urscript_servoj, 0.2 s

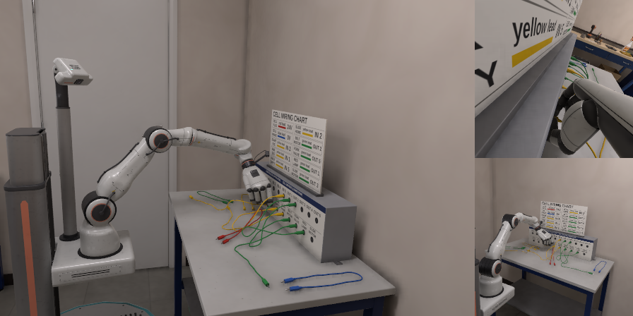R joints -8 36 69 -67 89 94, 778 -55 48, 28 -2 -96, -11 -99 -1, 0, tips 25 53 154, 26 78 156, 9 64 89, -14 62 79, -31 60 72. Torso joints 284. Base. Camera 78 -1394 573, 37 91 -20, 93 -37 4
servoj([-0.1315, 0.6210, 1.1992, -1.1669, 1.5532, 1.6475])
rq_move(255)
set_thumb([0.025, 0.053, 0.154])
set_index([0.026, 0.078, 0.156])
set_middle([0.009, 0.064, 0.089])
set_ring([-0.014, 0.062, 0.079])
set_little([-0.031, 0.060, 0.072])
set_torso([0.284])
set_base([0.000, 0.000, 0.0000])

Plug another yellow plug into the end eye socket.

servoj([-0.1317, 0.6407, 1.1714, -1.1728, 1.5582, 1.6545])
set_thumb([0.030, 0.074, 0.142])
set_index([0.030, 0.060, 0.145])
set_middle([0.009, 0.064, 0.088])
set_ring([-0.014, 0.062, 0.078])
